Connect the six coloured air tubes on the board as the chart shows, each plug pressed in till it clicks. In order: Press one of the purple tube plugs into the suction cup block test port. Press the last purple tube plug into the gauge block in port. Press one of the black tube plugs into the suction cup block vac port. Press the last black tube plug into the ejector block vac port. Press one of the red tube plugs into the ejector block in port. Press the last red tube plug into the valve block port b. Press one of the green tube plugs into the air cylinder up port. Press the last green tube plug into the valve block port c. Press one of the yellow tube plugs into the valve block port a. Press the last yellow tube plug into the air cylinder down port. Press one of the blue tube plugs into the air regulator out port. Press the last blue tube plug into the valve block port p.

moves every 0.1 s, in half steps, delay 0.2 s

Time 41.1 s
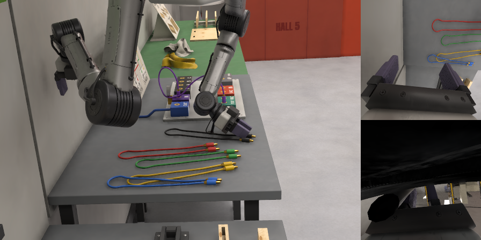C521 R550665637579555471535500594024e546576690 L423603585502597524599501486094e459588507

hold
R501502502
hold
hold
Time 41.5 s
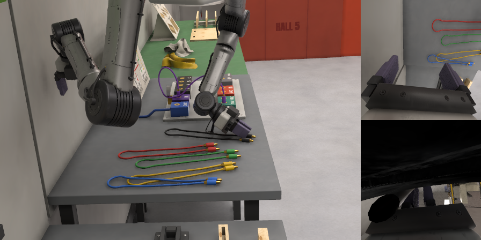C521 R550665637579555471535500594013e546576690 L423603585502597524599501486094e459588507

hold
R501488502502500504500
R499468503504500507500
R498440505508502514500e521460548
R496420509511504521500e533444560
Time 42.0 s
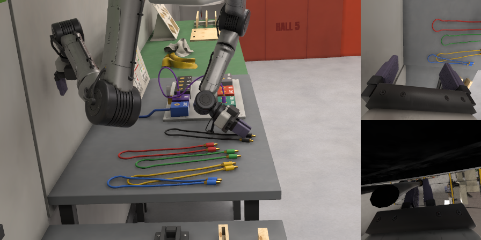C521 R550664637578556471535500594013e546576691 L423603585502597524599501486094e459588507

R496404518516504534500
R494398526520506541500
R492398539523506547500
R488402552524506548500
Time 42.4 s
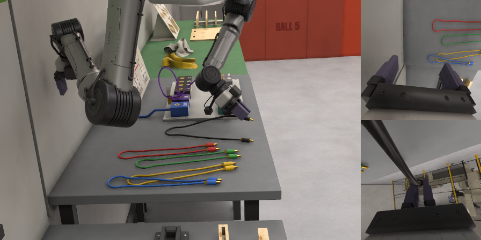C521 R549647639565573476537498593013e553565702 L423603585502597524599501486094e458588507

R487412568524506548500
R485422581524506548500
R484438595526506547500
R482452605526506547500
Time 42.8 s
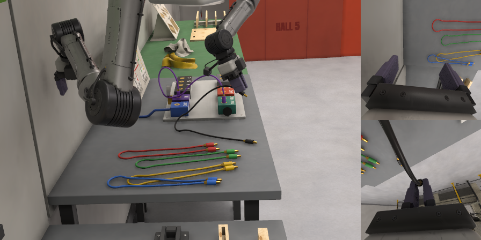C521 R546625653531594490543496590013e576540713 L423603585502597524599501486094e459588507

R482470613524506548500
R482486617525506550500
R483506619525506550500
R483522619527506549500
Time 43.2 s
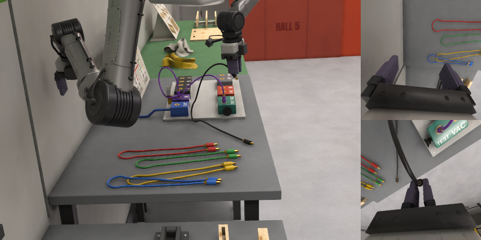C521 R543618673502600504548496588013e590525713 L423603585502597524599501486094e459588507

R483540612526506547500
R485556602522506545500
R489576584518504538500
R491588567514504529500e466564505
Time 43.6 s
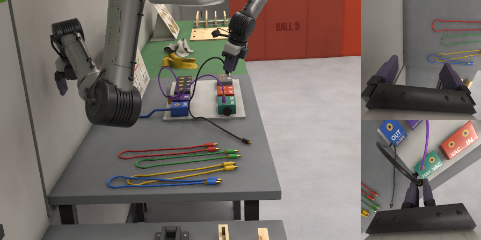C521 R540624696469592522553497585013e598516710 L423603585502597524599501486094e459588507

R494588544508502519500e462570502
R496578530505502509500e466562500
R500556513
R500532504
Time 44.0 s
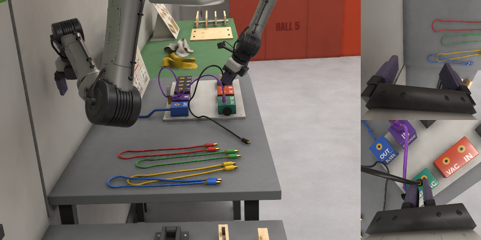C521 R538642709453583531555500584013e591530711 L423603585502597524599501486094e458588507

R501514502500500500500
R501504502
R500500500
hold
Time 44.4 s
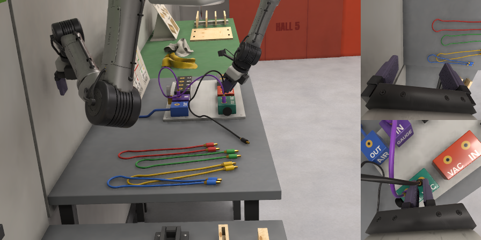C521 R538647710453583531555500583013e590534710 L423603585502597524599501486094e458588507

hold
hold
R498506501501500502500
R498510501502500504500
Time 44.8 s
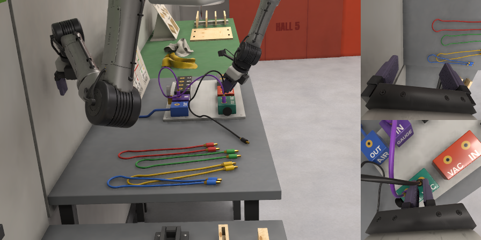C521 R538647710453583531555500583013e590534710 L423603585502597524599501486094e458588507

R497514499502500504500
R498516501502500504500
R497516499
R500514500
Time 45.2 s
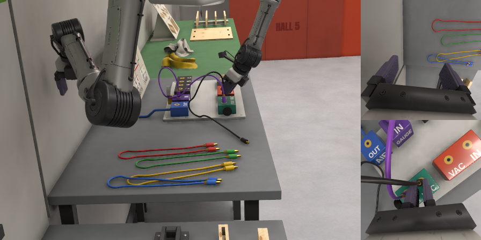C521 R537649710452581532555500583013e589536710 L423603585502597524599501486094e458588507

R502508499
hold
hold
R503510496498500496500
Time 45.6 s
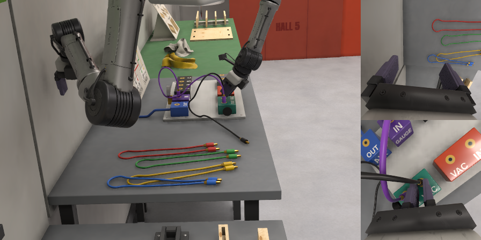C521 R537651710450581533555500583013e588538709 L423603586502597524599501486094e458588507

R502516495497500495500
R502516495494500494500
R502514495494500494500
R500514496493500490500
R500514496493500490500
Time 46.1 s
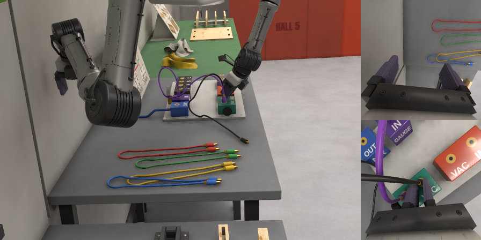C521 R537652710452582532555500583013e588539709 L423603586502597524599501486094e458588507

R502512495500500500500
R503512494506498511500
hold
R500510496497500499500
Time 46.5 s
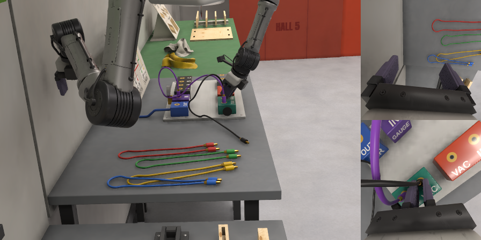C521 R537653710453582532555500583013e588540709 L424603586502597524599501486094e458588507

hold
hold
hold
R499504498499500498500
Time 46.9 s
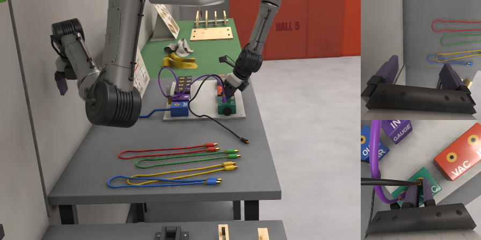C521 R537653710451581532555500583013e588540708 L424603586502597524599501486094e458588507

R500502500500500500511
R500500500
hold
hold
hold
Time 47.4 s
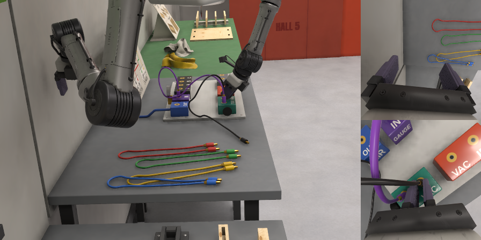C521 R537653710451581532555500583014e588540708 L423603585502597524599501486094e458589507

hold
hold
R502494499
R505484497
R509466495
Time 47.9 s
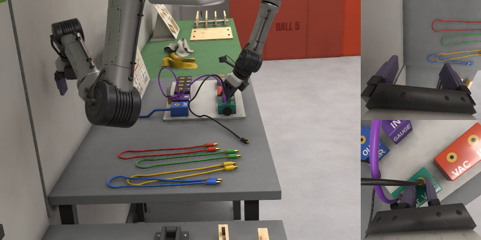C521 R537653710451581532555500583024e588540708 L423603585502597524599501486094e458588507

R511446494500500500518
R510422493499500498500
R507406492495502496500
R503406485490504490500
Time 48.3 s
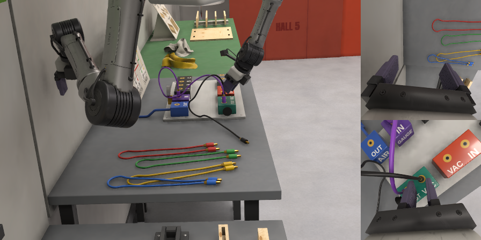C521 R540642708452582532555500583024e593530709 L423603585502597524599501486094e458588507

R502416474481506483500
R499438457471510477500
R498460446467512473500
R499476435463512470500
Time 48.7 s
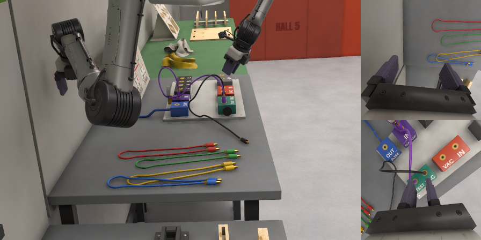C521 R540625703463590524560504580033e600515709 L424603586502597524599501486094e458588507

R498482426459514467500
R500486420456514465500
R498490417457514462500
R500492416457514462500e462528518
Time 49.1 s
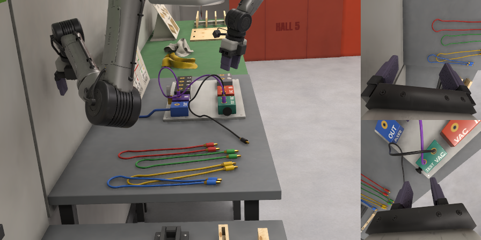C521 R540620691483598503567510573042e599514710 L423603585502597524599501486094e458588507

R500494416458514464500
R499496419458514464500
R498498417457514462500
R496500418458514464500
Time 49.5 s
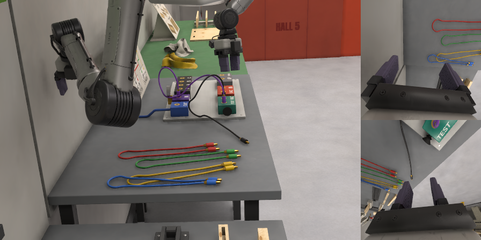C521 R540619671510595470578512561042e590521714 L423603586502597524599501486094e458588507

R496502418458516464500
R499508419459516463500
R496516422459514463500
R497534431462512468500
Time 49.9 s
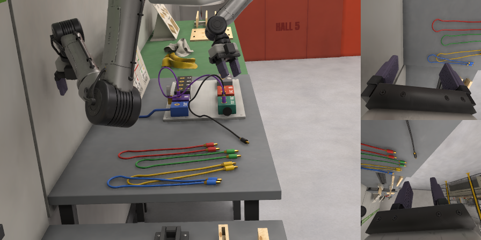C521 R539619657525579445586508551042e583529715 L423603585502597524599501486094e458588507

R496556443470510475500e442570486
R499586460481506483500
R497610479491504491500
R500618491
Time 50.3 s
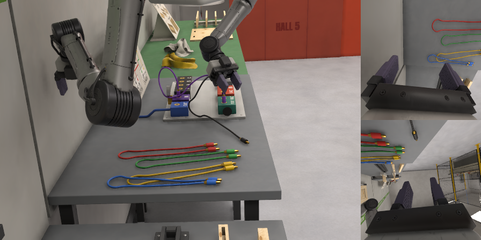C521 R539630643535556425590500543042e568547712 L423603586502597524599501486094e459588507

R501614497
R498590501
R499564503
R501534502
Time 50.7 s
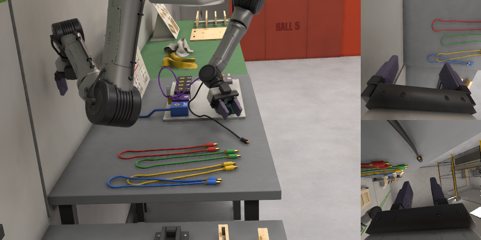C521 R538653641535554424591500542042e561561704 L423603585502597524599501486094e459588507

R501514502
hold
hold
hold
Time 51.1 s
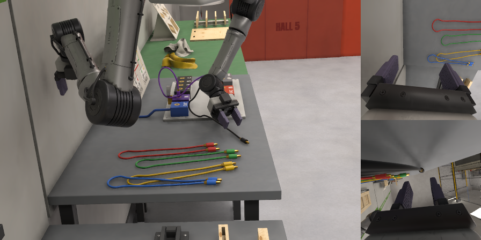C521 R538657641535555424591500542042e560564702 L423603585502597524599501486094e459588507

R506502490500498500482
R512504480e495504498
R518506463498496501500
R522508456497494499500
R525510450497494499500
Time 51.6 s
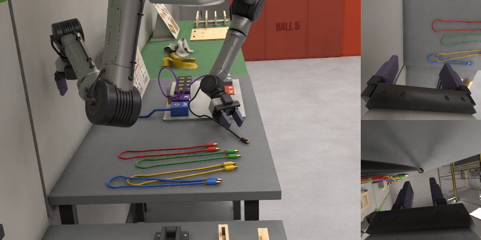C521 R540658639536555424590500543035e560565702 L423603585502597524599501486094e459588507

R524512453500494500500
R518514465500496500500
R510518481
R502522492
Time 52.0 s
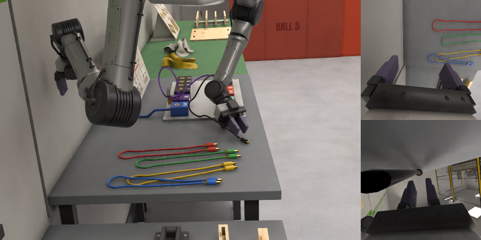C521 R545660629539554425588500547024e559568698 L423603585502597524599501486094e458588507

R502522499
R500516500
R500512500
hold
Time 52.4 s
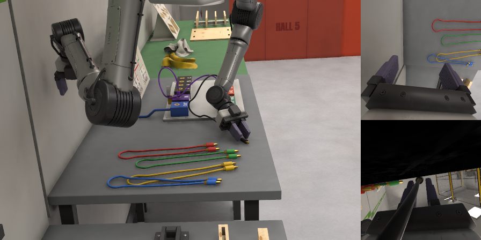C521 R546664627540553425588500547024e559571695 L423603585502597524599501486094e458588507

hold
R500502500500500500476
hold
hold
hold
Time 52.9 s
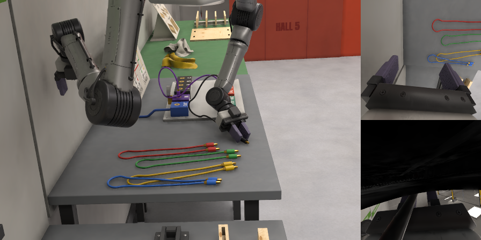C521 R546665627540553425588500547022e558572694 L423603586502597524599501486094e459588507

hold
hold
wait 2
R500486500
R500466500503500501500
